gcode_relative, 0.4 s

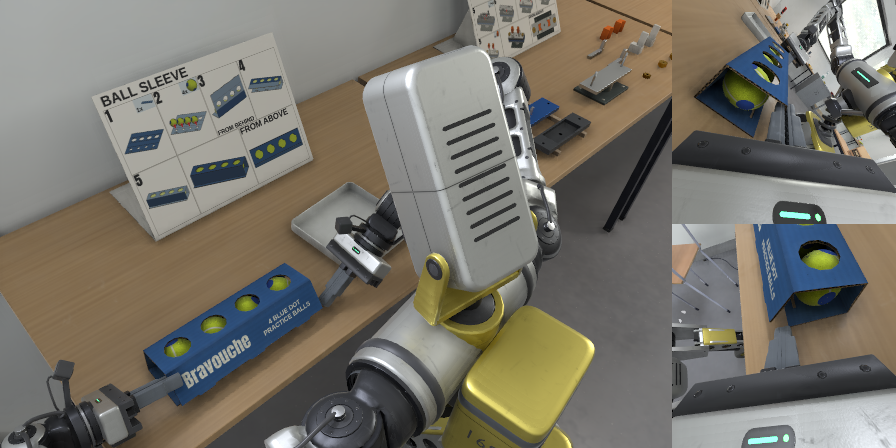R 300 -56 27, 13 73 -67, 99 -17 0, 0. L 355 250 65, -21 -97 -11, -78 10 62, 2. Base. Camera -110 495 899, 42 -57 -70, -77 -64 6

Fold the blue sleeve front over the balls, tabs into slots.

T1 G91 G1 X0.0 Y0.0 Z0.0 A0.0 B0.0 C0.0 S4.3
T2 G91 G1 X2.2 Y-0.9 Z-4.5 A-1.0 B-7.4 C0.1 S0.4
